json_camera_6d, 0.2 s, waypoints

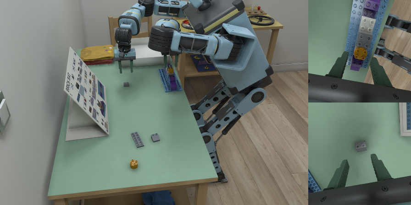R -155 -178 1654, 1 82 57, -99 9 -10, 49. L 92 -209 1648, 1 82 58, 99 -9 12, 48. Base. Camera 893, -1 -82 -57
{"right": {"position": [-0.155, -0.178, 1.654], "rotation": [0.133, 0.563, -0.816, -0.991, 0.088, -0.101], "gripper": 0.049}, "left": {"position": [0.092, -0.209, 1.648], "rotation": [-0.147, -0.570, 0.808, 0.989, -0.089, 0.117], "gripper": 0.048}, "base": [0.000, 0.000, 0.000]}

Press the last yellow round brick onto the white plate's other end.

{"right": {"position": [-0.159, -0.148, 1.667], "rotation": [0.125, 0.563, -0.817, -0.992, 0.083, -0.094], "gripper": 0.049}, "left": {"position": [0.082, -0.202, 1.612], "rotation": [-0.104, -0.574, 0.812, 0.995, -0.065, 0.081], "gripper": 0.048}, "base": [0.000, 0.000, 0.000]}
